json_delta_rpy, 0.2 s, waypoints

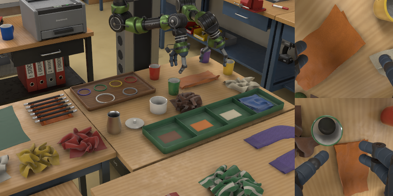R 412 -80 137, -20 0 -98, -98 7 20, 46, tips 0 -32 146, 12 31 146, -12 31 147. L 390 174 100, -9 -1 -100, 77 64 -8, 112, tips 0 65 146, 12 -64 147, -12 -64 146. Base. Camera 1860 -1159 1003, -73 46 -50, 52 85 1

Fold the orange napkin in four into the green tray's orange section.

{"right": {"position": {"x": -10.6, "y": -18.5, "z": 6.6}, "rotation": {"roll": -0.4, "pitch": -2.8, "yaw": -1.3}, "grip": 0.37, "thumb": {"thumb_x": 0.0, "thumb_y": -0.1, "thumb_z": 0.0}, "index": {"index_x": 0.0, "index_y": 0.5, "index_z": -0.1}, "middle": {"middle_x": 0.0, "middle_y": 0.6, "middle_z": -0.1}}, "left": {"position": {"x": -7.1, "y": -13.0, "z": -5.7}, "rotation": {"roll": 0.5, "pitch": -2.4, "yaw": 9.3}, "grip": 0.89, "thumb": {"thumb_x": 0.0, "thumb_y": 0.6, "thumb_z": 0.1}, "index": {"index_x": 0.0, "index_y": 0.3, "index_z": 0.5}, "middle": {"middle_x": 0.0, "middle_y": 0.6, "middle_z": 0.1}}, "base": {"forward": -0.1, "left": 0.1, "turn_left": 0.0}}
